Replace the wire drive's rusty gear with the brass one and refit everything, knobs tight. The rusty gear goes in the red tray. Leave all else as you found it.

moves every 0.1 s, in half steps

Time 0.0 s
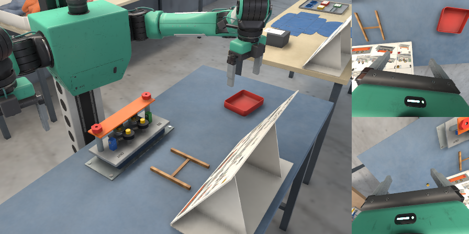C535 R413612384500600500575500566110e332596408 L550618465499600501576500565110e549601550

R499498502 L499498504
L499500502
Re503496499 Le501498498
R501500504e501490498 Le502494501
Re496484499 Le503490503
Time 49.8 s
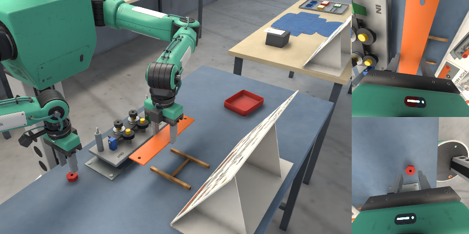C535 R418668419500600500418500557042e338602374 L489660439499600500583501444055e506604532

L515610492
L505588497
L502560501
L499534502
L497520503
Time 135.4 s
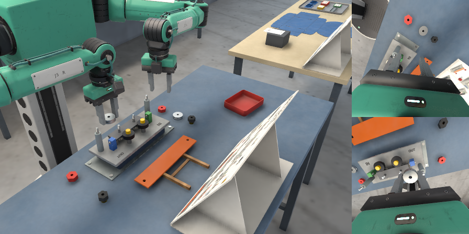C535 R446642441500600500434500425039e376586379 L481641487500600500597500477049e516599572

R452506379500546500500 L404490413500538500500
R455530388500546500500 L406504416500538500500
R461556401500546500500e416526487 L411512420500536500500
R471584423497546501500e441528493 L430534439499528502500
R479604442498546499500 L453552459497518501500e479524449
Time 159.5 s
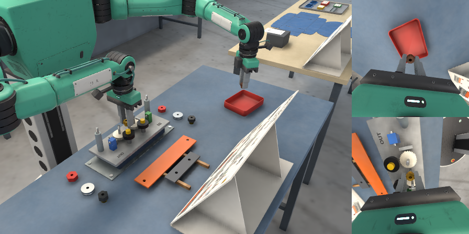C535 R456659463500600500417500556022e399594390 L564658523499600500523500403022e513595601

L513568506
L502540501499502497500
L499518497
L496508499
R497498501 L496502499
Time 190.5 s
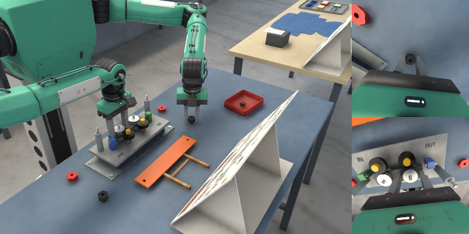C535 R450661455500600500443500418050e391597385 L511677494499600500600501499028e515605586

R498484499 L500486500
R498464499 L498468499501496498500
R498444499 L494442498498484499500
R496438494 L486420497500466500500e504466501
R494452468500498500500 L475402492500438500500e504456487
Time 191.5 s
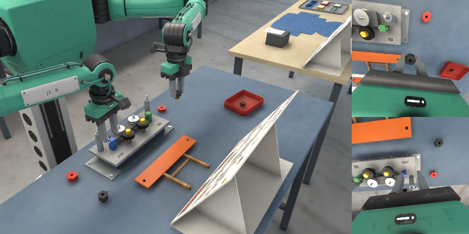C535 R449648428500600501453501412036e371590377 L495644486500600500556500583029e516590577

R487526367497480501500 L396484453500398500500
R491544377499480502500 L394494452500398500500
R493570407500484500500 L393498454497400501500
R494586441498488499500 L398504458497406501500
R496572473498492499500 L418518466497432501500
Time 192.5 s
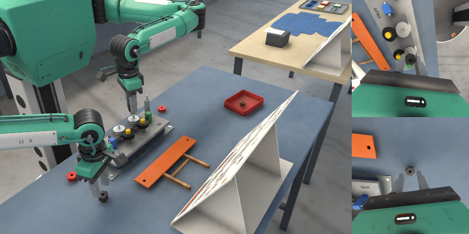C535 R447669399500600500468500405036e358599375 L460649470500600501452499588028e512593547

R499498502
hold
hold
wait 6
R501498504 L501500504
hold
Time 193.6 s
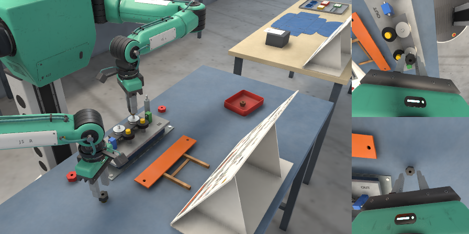C535 R447669399500600500468500405036e358599375 L460650470500600501452499588028e512593547

R501498504 L501498504
hold
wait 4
L499502504e500496500
L499504504497500501500
L499506502
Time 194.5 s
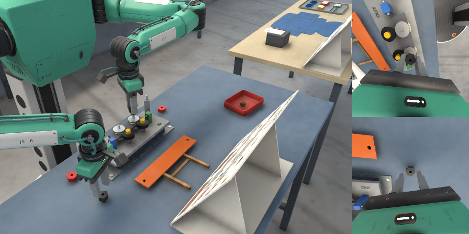C535 R447669399500600500468500405036e358599375 L460650470500600500452500588028e512593547

L499508502
L499508502
L499506504
L499506504
L499508504
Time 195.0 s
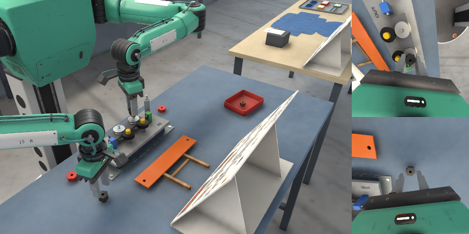C535 R447669399500600500468500405036e358599375 L460652470500600500452500588028e512594548

L499508502
L499508504
L499506504
hold
hold
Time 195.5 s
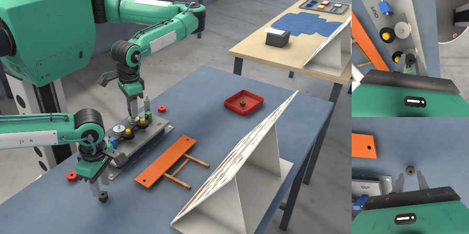C535 R447669399500600500468500405036e358599375 L460653470500600500452500588028e512595547

L499506504500546500500
L499506504501592498500
L499506504501614498500e499498497
L499506504501616498500
L499506504502616501500
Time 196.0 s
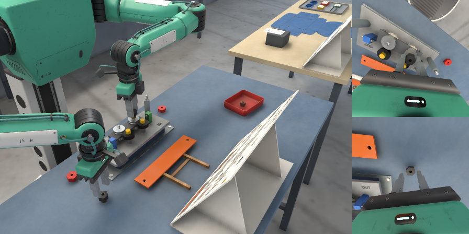C535 R447669399500600500468500405036e358599375 L460653470500600499534501594028e512594548

R499498502 L499506504503616499500e502498501
Re506496500 L499506504501616498500
L499506502503616499500
L499506502503616499500
L499506502501616498500
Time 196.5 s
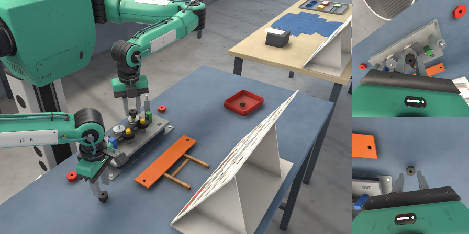C535 R447669399500600500468500405036e358598375 L460653470500600500598500518028e512593548

L499506502501616498500e497498495
L497506501501616498500
L497506501501616498500
L497506501501616498500
L497506501501616498500e501496498
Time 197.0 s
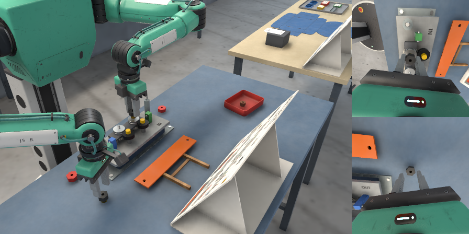C535 R447669399500600500468500405036e359598375 L460653470500600500565500424028e512592548

L497506503501616498500
L497506503501616498500
L497506503500616500500
L497506503500616500500e501502498
L497506503500616500500
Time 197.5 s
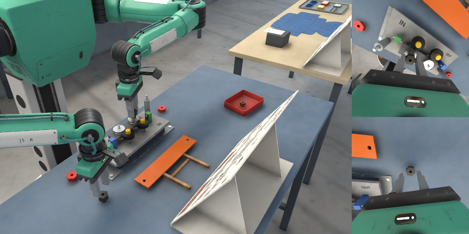C535 R447669399500600500468500405036e358598375 L461653470500600500468500405028e512591547

L497506503501616498500
L497506503501616498500e499500497
L496506505503616499500
L496506505503616499500
L496506505503616499500e501502498
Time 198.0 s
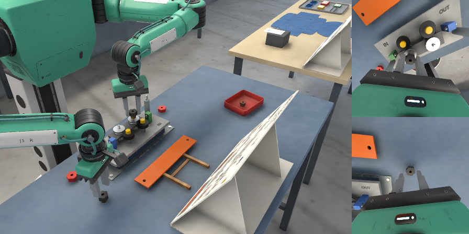C535 R447669399500600500468500405036e358598375 L460654470500600499402500480028e512591547

L496506505503608499515
L498506506503570499507
L499504504500528500500
hold
L499498502500500500500
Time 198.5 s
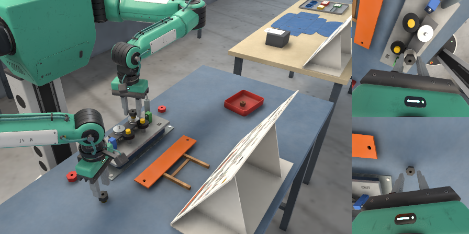C535 R447669399500600500468500405036e358597375 L460655470500600500402500522035e512591547

hold
hold
hold
L501498504500456500500
L499498504500412500500
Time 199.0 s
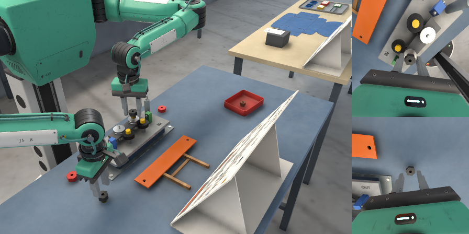C535 R447669399500600500468500405036e358597375 L460654470500600500400500501035e512591547

L499498502498394499500
L499498502498392499500e501496498
L499498502499392502500
L499498502499392502500
L499500504500392500500e501502498
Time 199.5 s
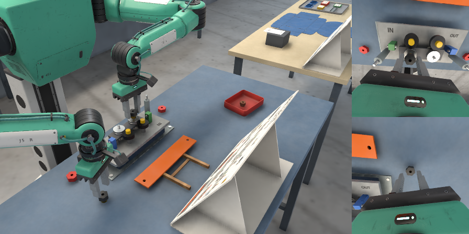C535 R447669399500600500468500405036e358597375 L460654470499600500444500417035e512592547

L501498504500392500500
L499498502500392500500
L499498502500392500500e501504498
L499498502498392499500
L499498502498390499500
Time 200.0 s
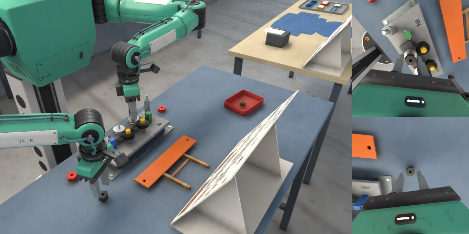C535 R447669399500600500468500405036e358598375 L460654470500600500538500407035e512592547

L499498504499390502500e500502500
L499500504499392502500
L499498502500392500500
L499498502500392500500
L499498502500392500500e502500501
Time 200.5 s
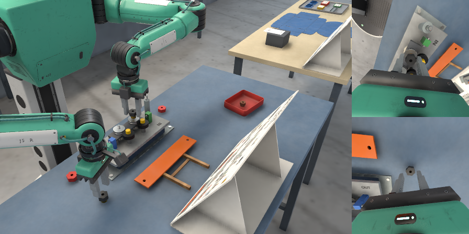C535 R447669399500600500468500405036e358598375 L460654470500600500598500481035e512593547

L499500504498392499500
L499498504498392499500
L499498504499392502500
L501498503499392502500e501502503
L501498503499392502500
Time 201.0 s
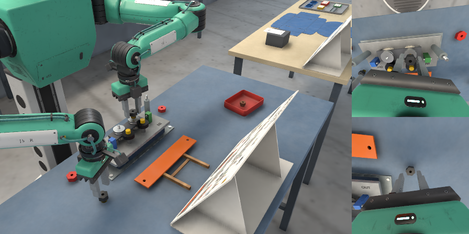C535 R447669399500600500468500405036e358598375 L460654470500600500570500571035e512594547

L499498502498392499500
L497500503500392500500
L499498502500392500500
L499498502498398499500e501504503
L499498502498436499500
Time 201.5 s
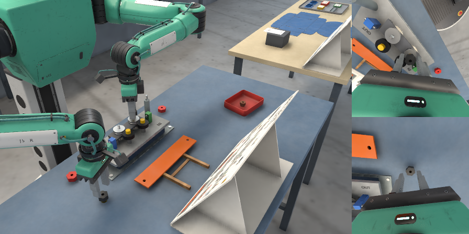C535 R447669399500600500468500405036e358598375 L460654470500600500484500599035e512595547

L499500504500476500500
L499500504
L499498502499500502481
hold
hold
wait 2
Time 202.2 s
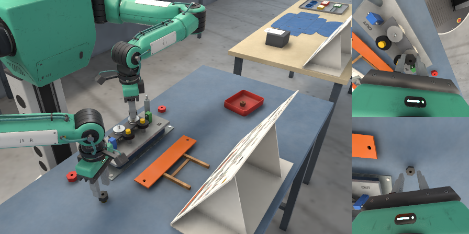C535 R447669399500600500468500405036e358598375 L460654470499600500480500598027e512595547

hold
L499498504500546500500
L499498504501590498500
L499498504501610498500e502490501
L499498504500612500500
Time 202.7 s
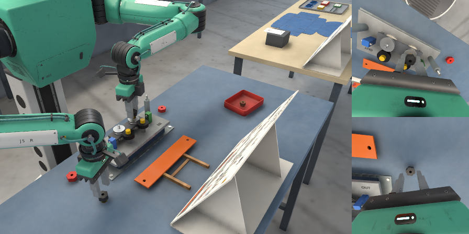C535 R447670399500600500468500405036e358598375 L460654470500600500540500592027e512594547

L499498504500612500500
L499498502501612498500
L499498502501612498500e497494495
L499498502501612498500
L499498502501612498500
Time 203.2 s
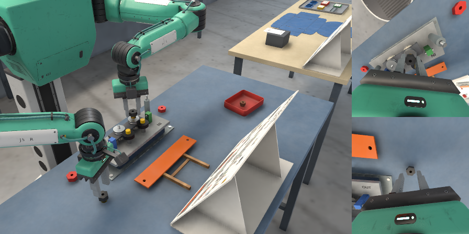C535 R447669399500600500468500405036e359597375 L460654470499600500599501514027e512593548

L499498502501612498500
L497498501501610498500e501492498
L497498501501610498500
L497498501501612498500
L497498503501612498500
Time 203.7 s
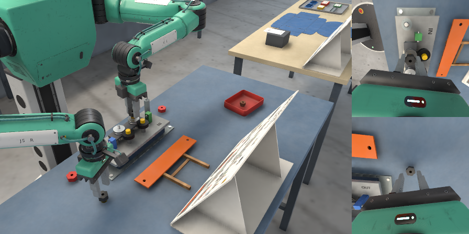C535 R447669399500600500468500405036e358598375 L460654470499600500564501423027e512593548

L497498503501612498500e501494498
L497498503499612497500
L497498503499612497500
L497498503500612500500
L497498503500612500500e501498498
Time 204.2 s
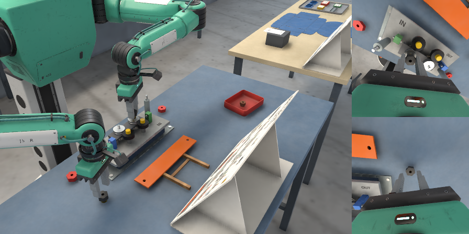C535 R447669399500600500468500405036e358598375 L461654470500600500468500405027e512592547

L497498503500612500500
L497498503500612500500
L496498505500612500500e500498500
L496498505501612498500
L496498505501612498500
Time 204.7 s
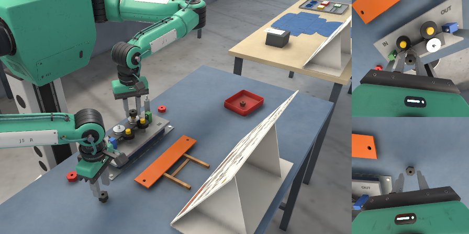C535 R447669399500600500468500405036e358597375 L460654470500600500403500477027e512591547

L496498505501612498500
L498498506501604498515
L498498506501566498508
L499498504501526498500
Le499492497
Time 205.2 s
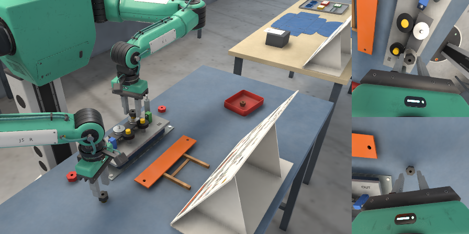C535 R447669399500600500468500405036e358597375 L460654470500600500407500537035e512591547

hold
hold
hold
L499498502500454500500
L499498502499410502500
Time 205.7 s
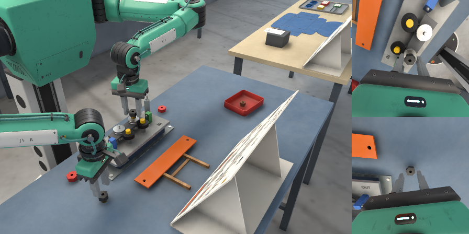C535 R447669399500600500468500405036e358598375 L460654470500600500401500516035e512590547

L499498502499390502500e501506503
L501500504498388499500
L499498504498388499500
L499498504500388500500e501502498
L499498502500388500500
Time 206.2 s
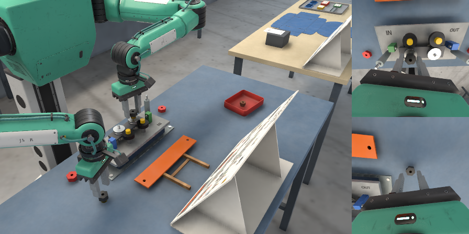C535 R447669399500600500468500405036e358597375 L460654470500600500434500424035e512591547

L499498502500388500500
L499498502497390501500e502504501
L499498502497390501500
L499498502500388500500
L499498504500388500500e501500498
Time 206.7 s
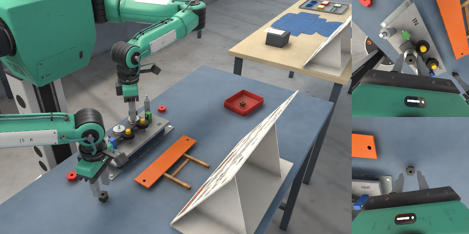C535 R447669399500600500468500405036e358598375 L460654470500600500530500404035e512592547

L499498502500388500500
L499498502499388502500
L499500504499388502500
L501500504500388500500e499502497
L499498502500390500500
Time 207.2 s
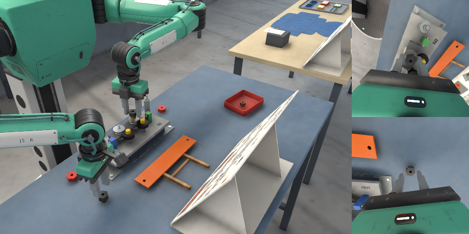C535 R447669399500600500468500405036e358598375 L460654470500600500597500475035e512593547

L499498502498390499500
L499498502498388499500e500506500
L499498504499388502500
L499498504499388502500e501502503
L501498503500388500500
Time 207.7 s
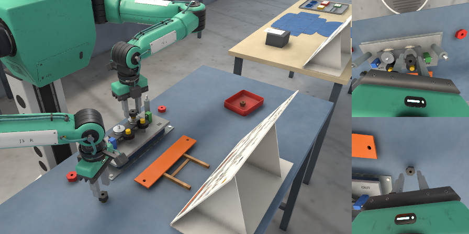C535 R447669399500600500468500405036e358598375 L460654470500600500572500569035e512594547

L499498502498388499500
L499498502498388499500
L499498504499390502500e501504503
L499498504499396502500
L499498502500434500500
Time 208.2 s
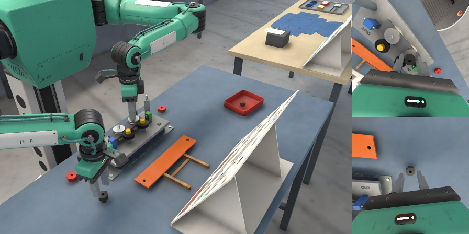C535 R447669399500600500468500405036e358599375 L460654470500600500484500599035e512595547

L499498502500474500500
hold
L499498502498500499480
L499498502
hold
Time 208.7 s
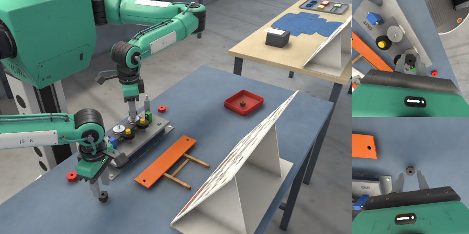C535 R447669399500600500468500405036e358599375 L460654470500600500479500598027e512595547

hold
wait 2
L499498504500546500500
L499498504500592500500
L499498504500610500500
L499498504501610498500e501492498
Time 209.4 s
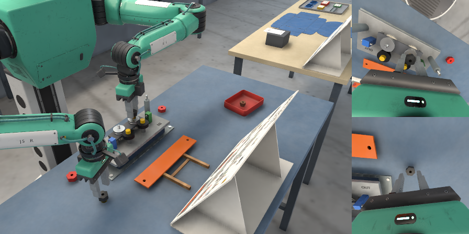C535 R447669399500600500468500405036e358599375 L460654470500600500540501592027e512595548

L499498504501612498500
L499498502501612498500
L499498502501612498500
L499498502501612498500e499494496
L499498502501612498500
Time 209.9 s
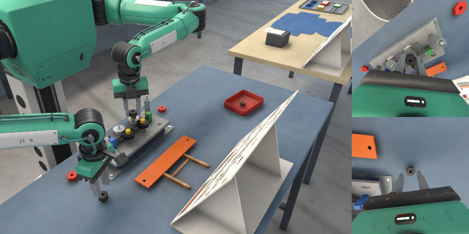C535 R447669399500600500468500405036e358599375 L460654470499600500599501514027e512594548

L499498502501612498500
L497498501501612498500
L497498501501612498500e499496496
L497498501499612497500
L497498501499612497500
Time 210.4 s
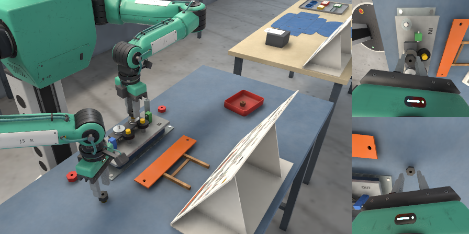C535 R447669399500600500468500405036e358599375 L460654470499600500564501423027e512593548

L497498503499612497500
L497498503499612497500e498492499
L497498503499612497500
L497498503499612497500
L497498503500612500500
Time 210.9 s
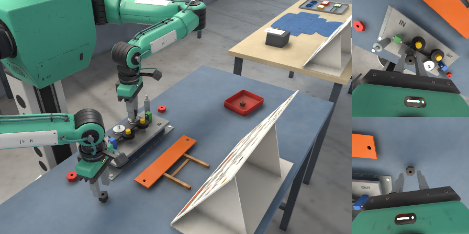C535 R447669399500600500468500405036e358599375 L461654470500600500468500405027e512593547

L497498503500612500500
L497498503500612500500e500496500
L496498505500612500500
L496498505501612498500
L496498505501612498500
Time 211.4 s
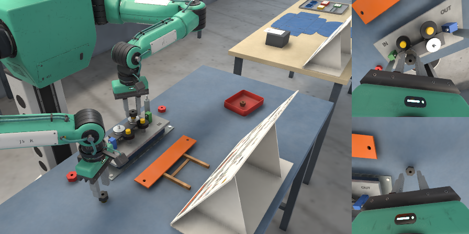C535 R447669399500600500468500405036e358599375 L460654470500600500402499478027e512592547

L496498505501612498500
L498498506501604498515e499496497
L498498506501566498508
hold
L499500502500504500500
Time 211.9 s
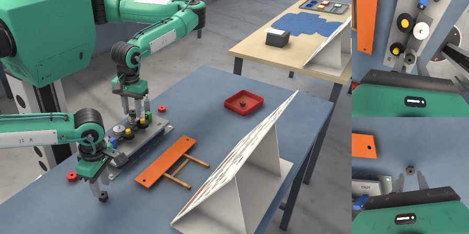C535 R447669399500600500468500405036e358598375 L460654470500600500407500537035e512592547

hold
hold
hold
L499498504500454500500
L499498502500410500500
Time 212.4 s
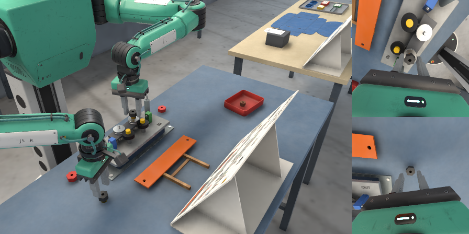C535 R447669399500600500468500405036e358598375 L460654470500600500401499516035e512592547

L499498502500390500500
L499498502498388499500
L499498502498388499500
L501498504500388500500
L501498504500388500500
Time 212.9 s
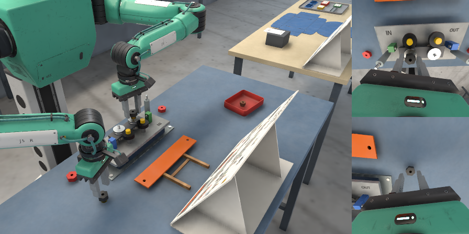C535 R447669399500600500468500405036e358598375 L460654470500600500434500425035e512595547

L499500502500388500500
L499500502498390499500e501482498
L499498502498390499500
L499496502500388500500
L499500504499388502500e502504501
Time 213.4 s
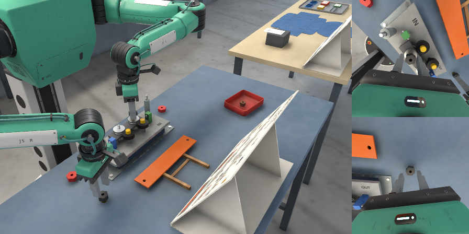C535 R447669399500600500468500405036e358598375 L460654470500600500530500404035e512593547

L499498504497388501500
L499498502498388499500
L499498502500388500500e499502496
L499498502499388502500
L499498502499388502500
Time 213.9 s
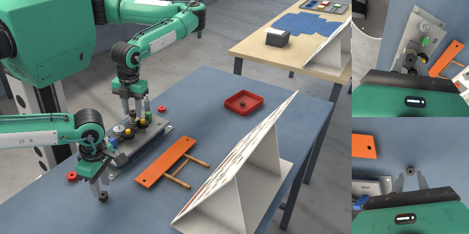C535 R447669399500600500468500405036e358599375 L460654470500600500597500475035e512593547

L499498504499390502500e500502500
L499498504500390500500
L499498504498388499500
L499498502498388499500e499504497
L501498503499388502500
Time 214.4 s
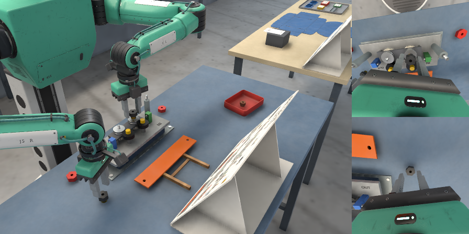C535 R447669399500600500468500405036e358599375 L460654470500600500579500562035e512594547

L499498502499388502500
L499498504500388500500e501500498
L499498502498390499500
L499498502498396499500
L499498504499434502500
